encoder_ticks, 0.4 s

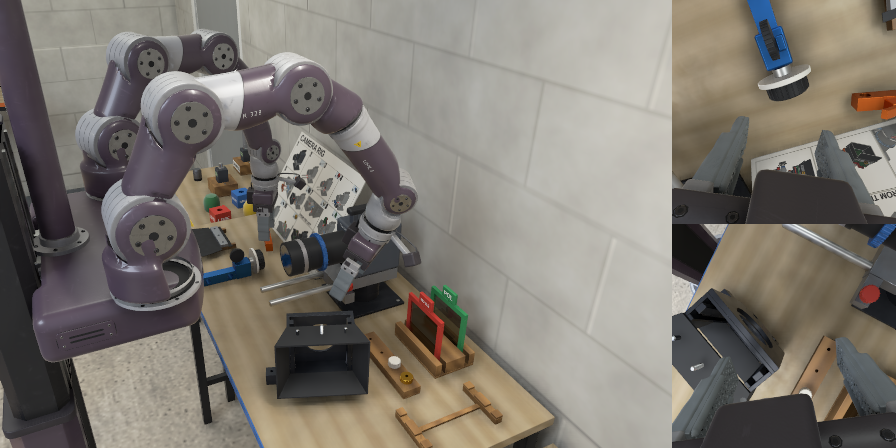R joints -1 26 47 72 23 52 -144, 427 -115 218, -23 30 -92, 79 62 0, 94. L joints 18 30 51 80 -2 21 134, 404 305 129, -2 1 -100, 50 87 -1, 64. Torso joints 843. Base. Camera -10 -920 823, 40 79 -47, 89 -45 1
2038,2339,2582,2863,2307,2641,413,94,2254,2386,2626,2953,2020,2288,3575,64,843,0,0,2048

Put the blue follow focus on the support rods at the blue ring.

2038,2339,2581,2862,2307,2641,413,94,2277,2397,2625,2940,2001,2318,3866,64,843,0,0,2048
